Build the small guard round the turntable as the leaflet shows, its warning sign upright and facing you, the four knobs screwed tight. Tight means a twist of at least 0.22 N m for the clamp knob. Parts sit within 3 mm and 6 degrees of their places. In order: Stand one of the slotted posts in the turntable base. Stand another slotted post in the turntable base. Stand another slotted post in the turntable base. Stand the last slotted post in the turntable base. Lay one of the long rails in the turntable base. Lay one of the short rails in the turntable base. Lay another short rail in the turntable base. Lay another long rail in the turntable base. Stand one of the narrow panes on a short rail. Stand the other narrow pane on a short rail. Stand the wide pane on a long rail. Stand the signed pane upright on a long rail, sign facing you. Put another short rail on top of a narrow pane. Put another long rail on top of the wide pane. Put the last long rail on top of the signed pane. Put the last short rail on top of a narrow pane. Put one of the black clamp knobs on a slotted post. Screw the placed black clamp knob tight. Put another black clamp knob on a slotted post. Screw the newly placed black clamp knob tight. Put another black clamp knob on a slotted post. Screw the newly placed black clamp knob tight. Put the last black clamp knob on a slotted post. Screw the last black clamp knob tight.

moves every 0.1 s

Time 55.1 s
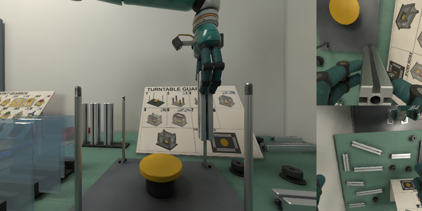C499 R613435267500600500400500510126t500425646i512574647m488574647e608413202 L531489317502600503509497600016t500516645i512484646m488483646e458436296 E506500

L500506500
L499506500
L499505501
L500505501
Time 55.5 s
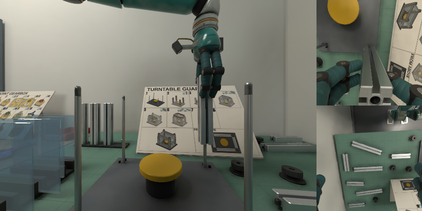C499 R613435267500600500400500510126t500425646i512574647m488574647e608413202 L531491317502600503509497600016t500516644i512483646m488483646e457437297 E506500

L500506500
L499506501
L499505501
L499505500
